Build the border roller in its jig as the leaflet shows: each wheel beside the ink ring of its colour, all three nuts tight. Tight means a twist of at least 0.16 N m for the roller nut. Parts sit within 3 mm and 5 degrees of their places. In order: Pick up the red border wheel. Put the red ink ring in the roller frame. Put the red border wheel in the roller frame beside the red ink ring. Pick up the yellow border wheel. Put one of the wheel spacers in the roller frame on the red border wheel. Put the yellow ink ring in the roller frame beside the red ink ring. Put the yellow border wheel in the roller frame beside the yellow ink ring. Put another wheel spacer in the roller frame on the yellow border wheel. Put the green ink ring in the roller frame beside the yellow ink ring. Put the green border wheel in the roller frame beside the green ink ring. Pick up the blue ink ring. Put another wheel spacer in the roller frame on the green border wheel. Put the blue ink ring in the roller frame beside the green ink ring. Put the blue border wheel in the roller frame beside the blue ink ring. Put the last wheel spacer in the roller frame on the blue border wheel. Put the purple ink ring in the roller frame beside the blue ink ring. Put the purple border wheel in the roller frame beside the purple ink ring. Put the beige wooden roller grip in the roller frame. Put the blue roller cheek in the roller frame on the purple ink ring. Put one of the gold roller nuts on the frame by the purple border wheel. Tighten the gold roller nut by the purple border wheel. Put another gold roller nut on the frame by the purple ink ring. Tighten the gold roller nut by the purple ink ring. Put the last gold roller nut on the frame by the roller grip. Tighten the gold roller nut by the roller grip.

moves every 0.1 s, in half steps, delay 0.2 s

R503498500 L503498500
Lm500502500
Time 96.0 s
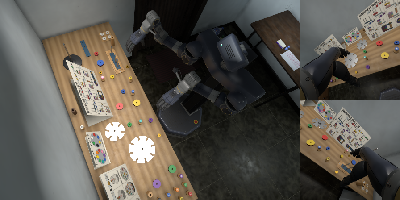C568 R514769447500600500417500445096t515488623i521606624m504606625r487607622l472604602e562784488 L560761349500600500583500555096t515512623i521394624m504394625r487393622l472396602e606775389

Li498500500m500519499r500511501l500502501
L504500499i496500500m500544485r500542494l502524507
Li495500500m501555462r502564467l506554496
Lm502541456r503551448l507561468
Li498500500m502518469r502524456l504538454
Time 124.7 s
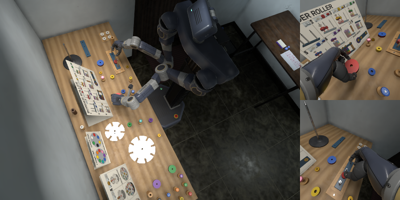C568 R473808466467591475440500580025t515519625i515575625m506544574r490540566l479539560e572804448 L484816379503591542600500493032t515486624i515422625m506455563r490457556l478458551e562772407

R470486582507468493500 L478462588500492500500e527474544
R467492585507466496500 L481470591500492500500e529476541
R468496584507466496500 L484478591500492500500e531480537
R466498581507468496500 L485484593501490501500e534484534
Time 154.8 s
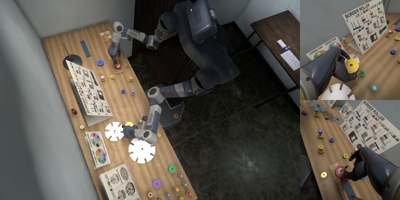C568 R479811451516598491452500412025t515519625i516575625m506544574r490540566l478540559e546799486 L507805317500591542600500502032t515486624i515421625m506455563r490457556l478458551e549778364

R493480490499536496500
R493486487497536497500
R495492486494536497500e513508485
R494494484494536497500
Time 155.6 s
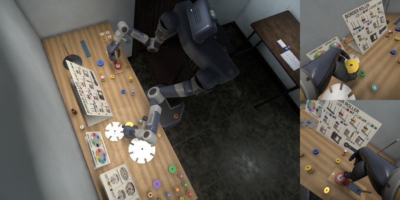C568 R475805446513597479414500449025t515519625i516575625m506544574r490540566l479539559e551802478 L507805317500591542600500502032t515486624i515421625m506455563r490457556l478458551e549779364

R495506480496536498500
R495506480497536500500
R498506480496536501500
R498506480494536500500
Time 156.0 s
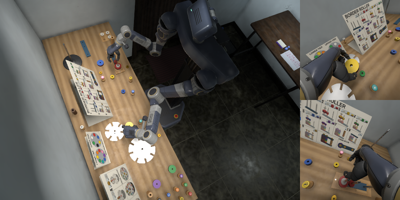C568 R473806441508596472403500475025t515519625i516575625m506544574r490540566l479539559e556804470 L507805317499591542600500502032t515486624i515421625m506455563r490457556l478458551e549779364

R498508480496536498500
R498506480496536501500
R498506480496536501500
R498508480496536501500
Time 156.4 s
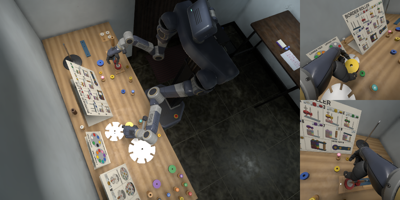C568 R472808437501595468400501499025t515519625i516575625m506544574r490540566l479539559e560805464 L507805317499591542600500502032t515486624i515421625m506455563r490457556l478458551e549779364

R498510480496536501500
R499512482496536501500
R501520483494534503500
R501528483494536503500
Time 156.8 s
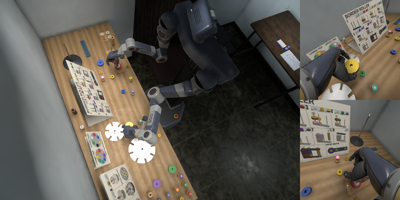C568 R471810432491594466404500527025t515519625i516575625m506544574r490540566l479539559e564805460 L507805317499591542600500502032t515486624i515421625m506455563r490457556l478458551e549779364

R502536485497536503500
R500546489497536503500
R500560492496536504500e525496480
R500566494497532503500e526496476
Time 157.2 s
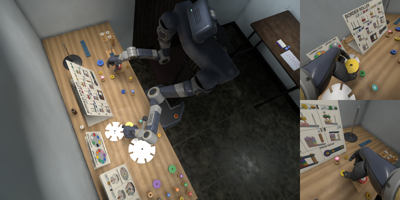C568 R470817428478592467417500555025t515519625i516575625m506544574r490540566l479539559e570805456 L507805317499591542600500502032t515486624i515421625m506455563r490457556l478458551e549779364

R503562497497522503500e522494480
R503550500499512501500e518496487
R504528502500506500500e507498493
hold
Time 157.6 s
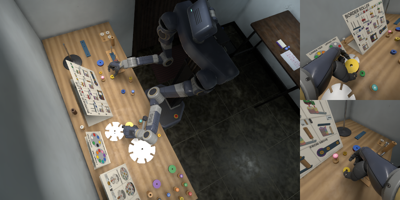C568 R469831427470591470430500571025t515519625i516575625m506544574r490540566l479539559e576804451 L507805317499591542600500502032t515486624i515421625m506455563r490457556l478458551e549779364

hold
hold
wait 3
R501500504 L500500503
hold
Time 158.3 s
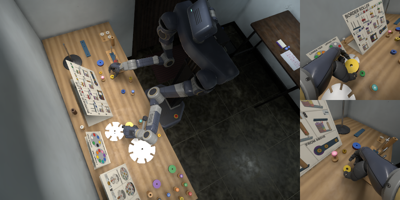C568 R469833427470591471431500572025t515519625i516575625m506544574r490540566l479539559e576803451 L507805317499591542600500502032t515486624i515421625m506455563r490457556l478458551e549779364

hold
hold
R501514501t500496500i500504500
R501528501499500501500
R503532500
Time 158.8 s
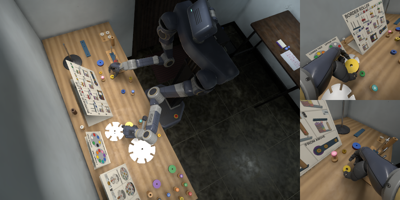C568 R469834428470591471431500572025t515519625i516575625m506544574r490540566l479539559e577803451 L507805317499591542600500502032t515486624i515421625m506455563r490457556l478458551e549779364

R504532499
R503530500
R501526501
R501516501
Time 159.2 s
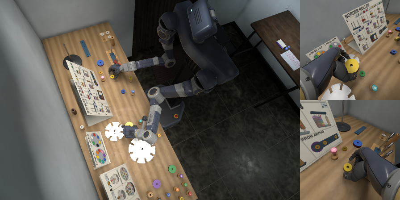C568 R470841427469591470431500572031t515515625i515578625m506544574r490540566l479539559e579803449 L507805317499591542600500502032t515486624i515421625m506455563r490457556l478458551e549779364

hold
hold
hold
hold
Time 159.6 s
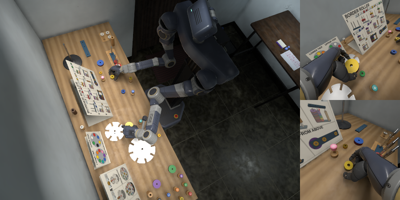C568 R469844427469590471431500572031t515515625i515578625m506544574r490540566l479539559e579803449 L507805317499591542600500502032t515486624i515421625m506455563r490457556l478458551e549779364

Rt500510500i499492500
R504498502t500513500i499488500
Rt500513500i500488500
R501498501t500503499i500497499
Rt500506498i501494498m500500497r500500498l500500498
Rr500500497
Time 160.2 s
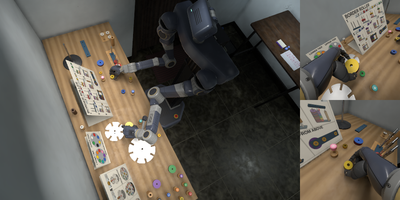C568 R470844427469590471431500572017t515525625i515570626m506544574r490540566l479539559e579803449 L507805317499591542600500502032t515486624i515421625m506455563r490457556l478458551e549779364

Rt501507499i501493499m500500497l501500497
Rt501507499m500500497r500500497
Rm500500497r500500497l501500498
Rm500500497l500500498
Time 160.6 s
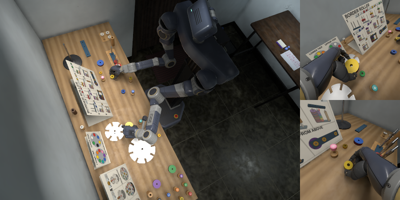C568 R470844428469590471431500572016t515526624i515569625m507544570r490540563l479539556e579803449 L507805317499591542600500502032t515486624i515421625m506455563r490457556l478458551e549779364

Rm500500497r500500497l500500498
hold
Rm500500497r500501498l500501498
hold
R501496501 L501500507
R499478501500498500500m500501499r499501499l500501499 L497504530
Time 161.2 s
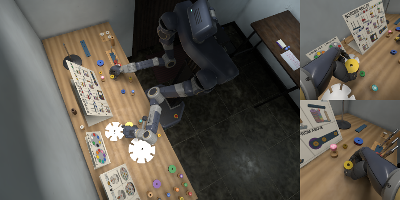C568 R470844428469590471431500572016t515526624i515569625m507544566r490540559l479540554e579803449 L507805317499591542600500502032t515486624i515421625m506455563r490457556l478458551e549779364

R494458503500492500500 L492510553
R487446507500486500500 L484518574500498500500e520514566
R480440511500482500500 L475522588e527514576
R475434515500476500500 L469524594500498500500e535514576
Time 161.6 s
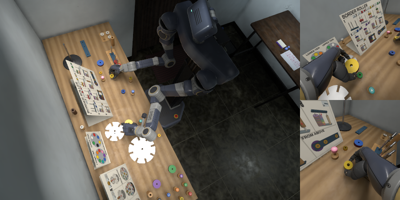C568 R468838428470591469428500569016t515526624i515569625m507545564r490541558l478541552e577803451 L505807325499591542600500502032t515486624i515421625m506455563r490457556l478458551e552781374

R471430519500470500500 L467522593500498500500e538512571
R472432526500466500500 L469520594500498500500e540510567
R477436532499464501500 L472516597e541506563
R481446539499464501500 L476510598e544504560
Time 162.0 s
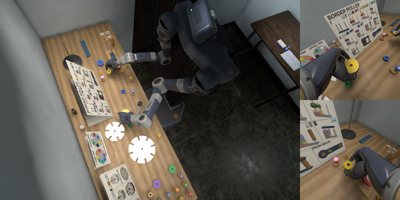C568 R462823431477591464416500554016t515526624i515569625m507545564r490541558l478541552e566805459 L498812346499591542600500504032t515486624i515421625m506455563r490457556l478458551e561784390

R487454545500464500500 L479504601e545500554
R492462551500462500500 L480500603e543496553
R495470554500462500500 L482496604e540494550
R499478552500464500500 L484488604e536490545
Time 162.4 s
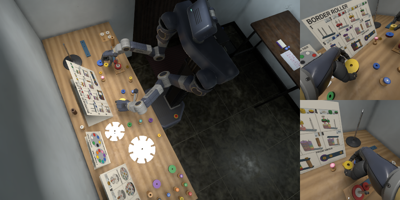C568 R459812440488591459404500528016t515526624i515569625m507545564r490541558l478541552e556805468 L492815369499591542600500504032t515486624i515421625m506455563r490457556l478458551e571784402

R504482551499464501500 L486484603e534486540
R507482548499464501500 L488482599500502500500e528484537
R508484544500462500500 L490482596e526484534
R510486537500462500500 L493482593499502501500e526484531
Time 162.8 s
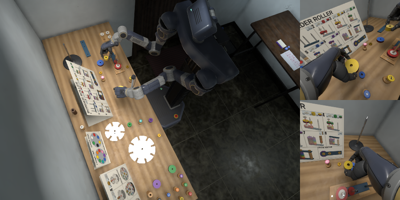C568 R459807452500590457400500500016t515526624i515569625m507545564r490541558l478541552e550802478 L488812392499591542600499504032t515486624i515421625m506455563r490457556l478458551e578781411

R512484530500464500500 L498484589e526484528
R513484523500464500500 L504488572501502501500
R515486519500464500500 L508492550
R517486512500464500500 L506496524
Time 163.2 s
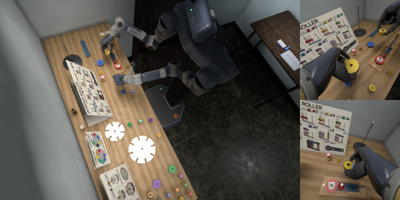C568 R461804460512591459404500472016t515526624i515569625m507545564r490541558l478541552e545798488 L486809413499591542600500502032t515486624i515421625m506455563r490457556l478458551e584778417

R518484508500464500500
R521484502500464500500
R523484498500464500500
R521486497500464500500e478478526
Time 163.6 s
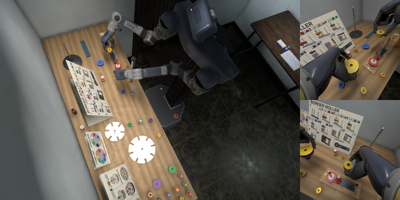C568 R464802463521591464414500449016t515526624i515569625m507545564r490541558l478541552e541794493 L487808417499591542600500502032t515486624i515421625m506455563r490457556l478458551e586778418

R520488495500464500500
R521494494500464500500
R523504492500464500500e485480516
R523522492500466500500e495482521
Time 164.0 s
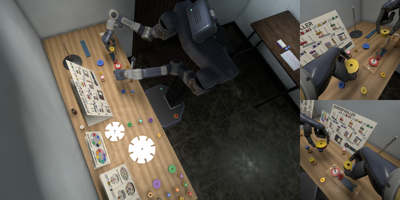C568 R469799463531591472434500425016t515526624i515569625m507545564r490541558l478541552e535789498 L487808417499591542600500502032t515486624i515421625m506455563r490457556l478458551e585778418

R520540495500472500500e502488517
R513548496500484500500e508494512
R507546499500494500500e510500505
R506526500500498500500
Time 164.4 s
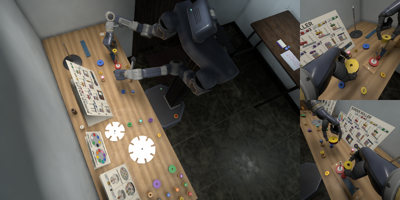C568 R474805462537591480454500411016t515526624i515569625m507545564r490541558l478541552e536787502 L487808417499591542600500502032t515486624i515421625m506455563r490457556l478458551e586778418

R504506499
hold
hold
hold
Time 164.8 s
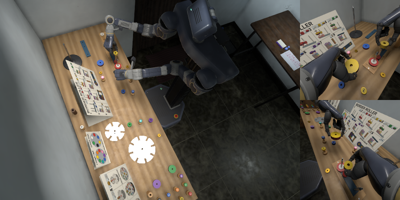C568 R474810462538591481455500411016t515526624i515569625m507545564r490541558l478541552e537787501 L487808417499591542600500502032t515486624i515421625m506455563r490457556l478458551e586778418

L503498500
hold
R503498497 L504498499
hold
R503498497
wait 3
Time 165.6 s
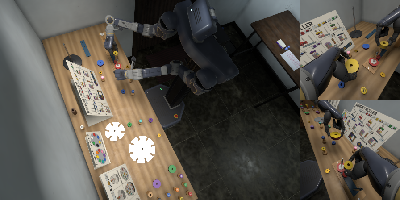C568 R474810462538591481455500411016t515526624i515569625m507545564r490541558l478541552e537787501 L487808417499591542600500502032t515486624i515421625m506455563r490457556l478458551e586778418

R500498500
R496500501
R499504501
R503506500
R503508500
R501508499
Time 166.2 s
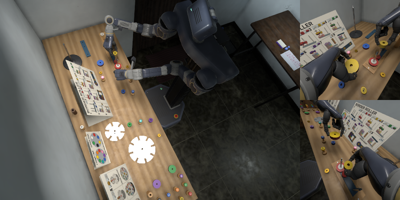C568 R473811462538591481455500410016t515526624i515569625m507545564r490541558l478541552e536787501 L487808417499591542600500502032t515486624i515421625m506455563r490457556l478458551e586778418

R501508499
R503508500
R503508500
R503508500
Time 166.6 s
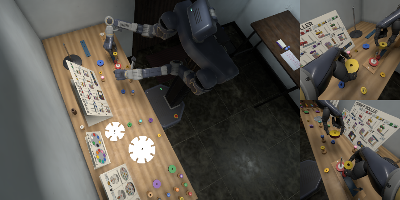C568 R473813462538591481455500411016t515526624i515569625m507545564r490541558l478541552e537788501 L487808417499591542600500502032t515486624i515421625m506455563r490457556l478458551e586778418

R504508499
R504508499
R503508497
R503508497
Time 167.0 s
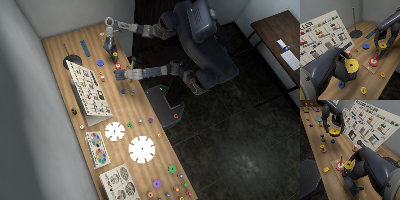C568 R473815462538591481455500411016t515526624i515569625m507545564r490541558l478541552e537788500 L487808417499591542600500502032t515486624i515421625m506455563r490457556l478458551e586778418

hold
R503500500
hold
hold
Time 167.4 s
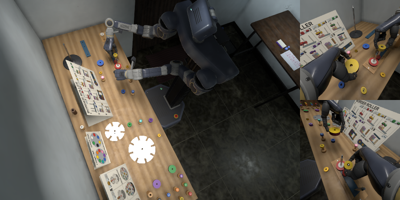C568 R473817462538591481455500411016t515526624i515569625m507545564r490541558l478541552e537789500 L487808417499591542600500502032t515486624i515421625m506455563r490457556l478458551e586778418

R503520497
R506544497
R506556497
R503558497
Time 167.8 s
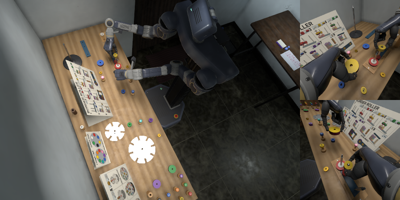C568 R474821462538591481455500411016t515526624i515569625m507545564r490541558l478541552e538790498 L487808417499591542600500502032t515486624i515421625m506455563r490457556l478458551e586778418

R503552497
R503542497
R503522497
hold
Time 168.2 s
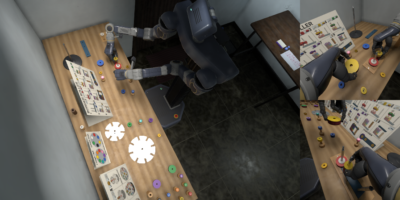C568 R474833462538591481455500411016t515526624i515569625m507545564r490541558l478541552e539792496 L487808417499591542600500502032t515486624i515421625m506455563r490457556l478458551e586778418

hold
R504498499t501505499i501496499r500501500
Rt500502500i500499500e497494508
Rt500499500i500501500r500499500
